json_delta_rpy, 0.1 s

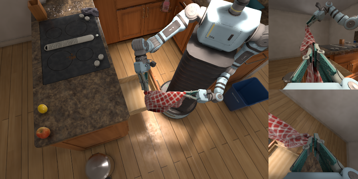R 560 -270 1238, 57 49 -66, 82 -32 47, 3. L 415 -37 1082, 42 -89 18, -91 -42 0, 3. Camera 923 -159 1970, -39 -20 -90, -45 89 0

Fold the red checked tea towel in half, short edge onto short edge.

{"right": {"position": {"x": 2.2, "y": -2.7, "z": -1.8}, "rotation": {"roll": -2.8, "pitch": -1.0, "yaw": 0.7}, "grip": 0.05}, "left": {"position": {"x": 0.7, "y": -0.9, "z": -0.1}, "grip": 0.00}}
